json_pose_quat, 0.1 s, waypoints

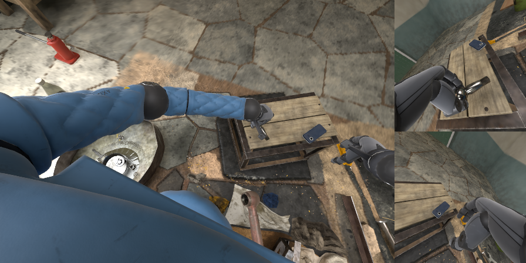R 600 -359 448, 0 0 -100, 91 -42 0, 50, tips 17 13 124, 27 80 125, 6 80 124, -13 41 66. L 657 -98 328, 0 0 -100, -81 58 0, 22, tips 17 -27 123, 25 -67 125, 6 -65 124, -14 -42 56. Camera 296 22 964, 32 15 -93, 42 -91 0
{"right": {"position": [0.600, -0.359, 0.448], "rotation": [0.001, -0.843, -0.538, -0.001], "gripper": 0.050, "thumb": [0.017, 0.013, 0.124], "index": [0.027, 0.080, 0.125], "middle": [0.006, 0.080, 0.124], "ring": [-0.013, 0.041, 0.066]}, "left": {"position": [0.657, -0.098, 0.328], "rotation": [0.003, 0.456, -0.890, 0.001], "gripper": 0.022, "thumb": [0.017, -0.027, 0.123], "index": [0.025, -0.067, 0.125], "middle": [0.006, -0.065, 0.124], "ring": [-0.014, -0.042, 0.056]}}

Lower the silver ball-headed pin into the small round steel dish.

{"right": {"position": [0.600, -0.360, 0.448], "rotation": [0.004, -0.845, -0.535, -0.004], "thumb": [0.017, 0.014, 0.124], "index": [0.026, 0.080, 0.125], "middle": [0.006, 0.079, 0.124]}, "left": {"position": [0.657, -0.095, 0.338], "rotation": [0.000, 0.456, -0.890, -0.001], "gripper": 0.007, "thumb": [0.020, -0.056, 0.113], "index": [0.024, -0.049, 0.119], "middle": [0.006, -0.051, 0.118], "ring": [-0.013, -0.042, 0.056]}}
